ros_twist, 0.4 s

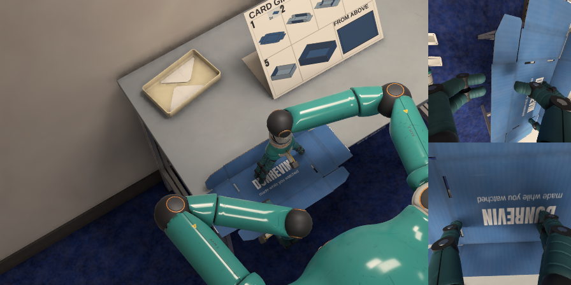R 495 -72 16, 1 0 -100, -2 100 0, 126, tips 0 -76 145, 12 74 146, -12 74 147. L 353 44 16, 45 0 -89, 89 1 45, 43, tips 0 31 130, 12 -29 130, -12 -29 130. Base. Camera -219 395 1676, 46 -18 -87, -52 -85 -10

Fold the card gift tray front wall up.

right_twist: {linear: {x: 0.000, y: 0.000, z: 0.000}, angular: {x: 0.00, y: 0.00, z: 0.00}}
right_gripper: {position: 0.118}
right_thumb: {thumb_x: 0.000, thumb_y: 0.003, thumb_z: -0.001}
right_index: {index_x: 0.000, index_y: -0.001, index_z: 0.003}
right_middle: {middle_x: 0.000, middle_y: 0.000, middle_z: 0.000}
left_twist: {linear: {x: 0.066, y: 0.001, z: -0.045}, angular: {x: 0.00, y: 0.00, z: 0.00}}
left_gripper: {position: 0.043}
left_thumb: {thumb_x: 0.000, thumb_y: 0.000, thumb_z: 0.000}
left_index: {index_x: 0.000, index_y: 0.000, index_z: 0.000}
left_middle: {middle_x: 0.000, middle_y: 0.000, middle_z: 0.000}
cmd_vel: {linear: {x: 0.000, y: 0.000}, angular: {z: 0.000}}
